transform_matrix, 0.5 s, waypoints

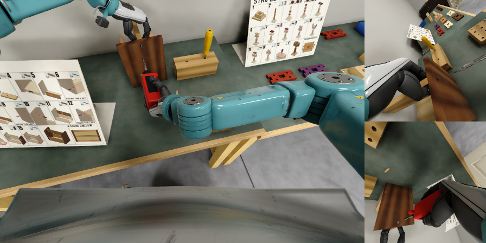R 443 83 988, 94 33 -5, -23 53 -82, 32, tips -5 24 121, 22 67 125, 6 75 126. L 654 153 991, 6 4 -100, -53 85 0, 11, tips 10 -32 123, 23 -56 124, 6 -60 126. Base. Head 0 62. Camera 124 0 1364, 47 0 -88, 0 -100 0
right matrix: 0.245 -0.230 0.942 0.443 -0.780 0.531 0.332 0.083 -0.576 -0.816 -0.049 0.988; gripper: 0.032; thumb: -0.005 0.024 0.121; index: 0.022 0.067 0.125; middle: 0.006 0.075 0.126
left matrix: -0.844 -0.532 0.064 0.654 -0.530 0.847 0.039 0.153 -0.075 -0.001 -0.997 0.991; gripper: 0.011; thumb: 0.010 -0.032 0.123; index: 0.023 -0.056 0.124; middle: 0.006 -0.060 0.126
base: 0.000 0.000 0.000
head: 0.000 1.084

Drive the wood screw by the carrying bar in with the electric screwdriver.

right matrix: 0.244 -0.231 0.942 0.443 -0.779 0.531 0.332 0.083 -0.577 -0.815 -0.051 0.988; gripper: 0.017; thumb: 0.006 0.054 0.113; index: 0.020 0.049 0.118; middle: 0.005 0.061 0.121
left matrix: -0.841 -0.537 0.067 0.653 -0.535 0.844 0.041 0.153 -0.078 -0.001 -0.997 0.990; gripper: 0.000; thumb: 0.018 -0.075 0.099; index: 0.019 -0.032 0.111; middle: 0.005 -0.039 0.114
base: 0.003 0.003 -0.002
